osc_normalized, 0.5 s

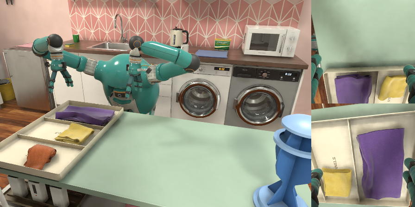R 490 -176 991, 11 5 -99, -99 0 -11, 126, tips 0 -75 146, 12 74 147, -12 74 147. L 449 220 997, 11 -5 -99, 99 0 11, 126, tips 0 75 146, 12 -75 147, -12 -75 147. Base. Camera 1431 634 1408, -87 -26 -41, -29 96 1

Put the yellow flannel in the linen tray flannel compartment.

done
